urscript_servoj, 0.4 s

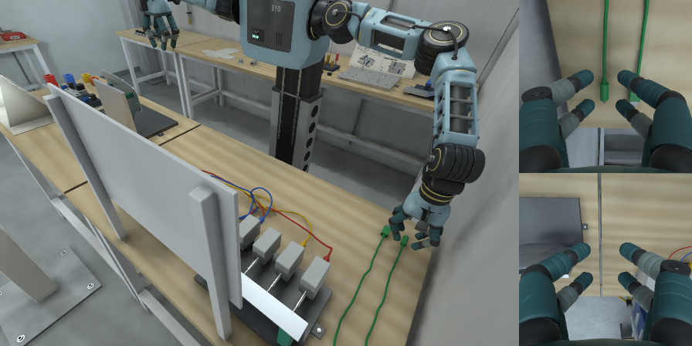R joints 113 56 -90 116 111 -102 -33, 397 -198 1149, 0 0 -100, -8 100 0, 29, tips 19 -23 131, 19 22 131, -19 23 131, -19 -23 131. L joints 29 89 -58 68 -80 64 -110, 339 646 856, 0 0 -100, 7 -100 0, 24, tips 19 20 131, 19 -20 131, -19 -20 131, -19 20 131. Torso joints 739. Base. Camera 872 618 1360, -59 -50 -64, -66 75 2
servoj([1.9800, 0.9791, -1.5641, 2.0213, 1.9291, -1.7756, -0.5676]) # right
rq_move(189) # right
set_thumb([0.019, -0.023, 0.131]) # right
set_index([0.019, 0.022, 0.131]) # right
set_middle([-0.019, 0.023, 0.131]) # right
set_ring([-0.019, -0.023, 0.131]) # right
servoj([0.5139, 1.5486, -1.0061, 1.1845, -1.3951, 1.1089, -1.9146]) # left
rq_move(201) # left
set_thumb([0.019, 0.020, 0.131]) # left
set_index([0.019, -0.020, 0.131]) # left
set_middle([-0.019, -0.020, 0.131]) # left
set_ring([-0.019, 0.020, 0.131]) # left
set_torso([0.739])
set_base([0.000, 0.000, 0.0000])

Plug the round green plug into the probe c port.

rq_move(188) # right
set_index([0.019, 0.023, 0.131]) # right
set_middle([-0.019, 0.022, 0.131]) # right
servoj([0.4869, 1.4832, -1.0241, 1.1118, -1.3955, 1.0568, -1.9447]) # left
set_middle([-0.019, -0.021, 0.131]) # left
set_base([0.000, 0.000, 0.0001])
